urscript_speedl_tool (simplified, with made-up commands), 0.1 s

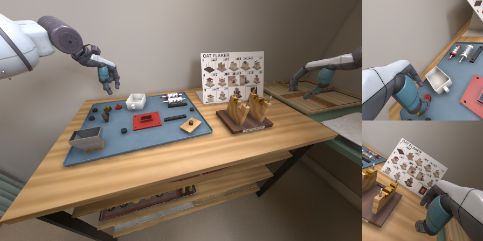R 530 233 501, -5 99 9, -21 -10 97, 47, tips 21 25 153, 30 91 154, 6 92 154. L -339 249 573, 0 100 0, -12 0 -99, 24, tips 21 -27 153, 22 -89 155, 9 -54 92. Camera 399, 0 62 78, 100 0 0

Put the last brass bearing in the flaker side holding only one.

right: speedl(in_tool([0.000, 0.000, 0.000, 0.00, 0.00, 0.00]), a=5)
right: rq_move(156)
right: set_thumb([0.000, 0.000, 0.000])
right: set_index([0.000, 0.000, 0.000])
right: set_middle([0.000, 0.000, 0.000])
left: speedl(in_tool([-0.179, -0.011, 0.098, 0.04, 0.02, -0.25]), a=5)
left: rq_move(203)
left: set_thumb([0.000, 0.000, 0.000])
left: set_index([0.000, 0.000, 0.000])
left: set_middle([0.000, 0.000, 0.000])
